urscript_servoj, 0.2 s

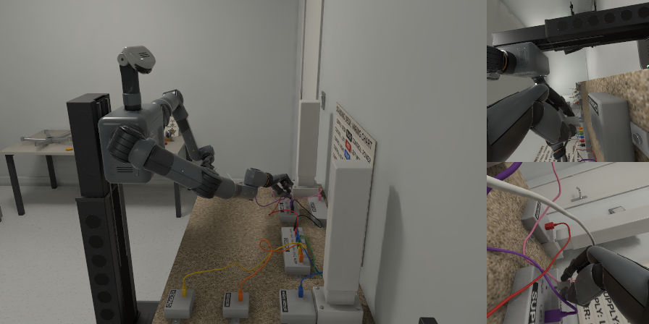R joints 62 5 -87 55 -17 -32 60, 660 207 83, 68 -4 -73, 41 85 33, 3, tips 14 32 124, 24 57 126, 6 45 63, -14 43 56. L joints 12 99 -86 91 10 86 -42, 296 393 84, 63 -64 -44, 56 76 -31, 2, tips 16 -32 123, 24 -58 125, 6 -45 63, -14 -43 56. Torso joints 652. Base. Camera 497 -1399 808, -3 94 -34, 100 3 0
servoj([1.0755, 0.0912, -1.5175, 0.9584, -0.3009, -0.5646, 1.0538]) # right
rq_move(248) # right
set_thumb([0.014, 0.032, 0.124]) # right
set_index([0.024, 0.057, 0.126]) # right
set_middle([0.006, 0.045, 0.063]) # right
set_ring([-0.014, 0.043, 0.056]) # right
servoj([0.2030, 1.7306, -1.4962, 1.5820, 0.1814, 1.5036, -0.7269]) # left
rq_move(248) # left
set_thumb([0.016, -0.032, 0.123]) # left
set_index([0.024, -0.058, 0.125]) # left
set_middle([0.006, -0.045, 0.063]) # left
set_ring([-0.014, -0.043, 0.056]) # left
set_torso([0.652])
set_base([0.000, 0.000, 0.0000])

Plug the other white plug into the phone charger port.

rq_move(255) # right
set_thumb([0.018, 0.043, 0.121]) # right
set_index([0.023, 0.045, 0.121]) # right
set_ring([-0.013, 0.042, 0.056]) # right
rq_move(255) # left
set_thumb([0.021, -0.051, 0.117]) # left
set_index([0.022, -0.039, 0.117]) # left
set_ring([-0.013, -0.043, 0.056]) # left
set_base([0.000, 0.000, 0.0002])
